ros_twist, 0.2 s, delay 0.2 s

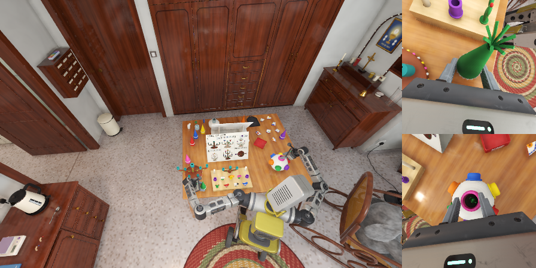R 572 -87 187, 18 47 -86, 93 -37 0, 42. L 122 532 40, 30 -54 -79, -88 -47 0, 53. Base. Camera -434 285 1517, 59 25 -77, 33 -94 -4

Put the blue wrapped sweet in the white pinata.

right_twist: {linear: {x: -0.005, y: -0.021, z: 0.048}, angular: {x: -0.04, y: 0.03, z: -0.04}}
right_gripper: {position: 0.042}
left_twist: {linear: {x: 0.003, y: -0.002, z: 0.213}, angular: {x: 0.00, y: 0.00, z: 0.00}}
left_gripper: {position: 0.042}
cmd_vel: {linear: {x: 0.000, y: 0.000}, angular: {z: 0.00}}
